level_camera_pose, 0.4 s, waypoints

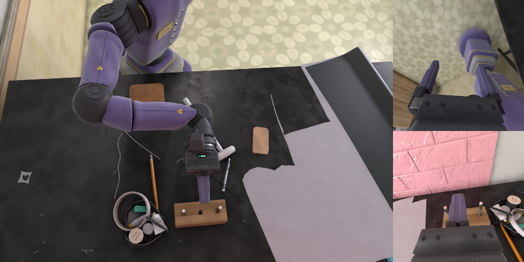R 46 590 109, 7 10 -99, -100 3 -7, 0. L 276 528 692, 0 100 0, -64 0 -77, 68. Camera 728, 5 92 40, 100 -5 0
R511647277507510401400503493000 L569632423500600500436500423068

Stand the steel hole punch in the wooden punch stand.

R514647281501533406400508502015
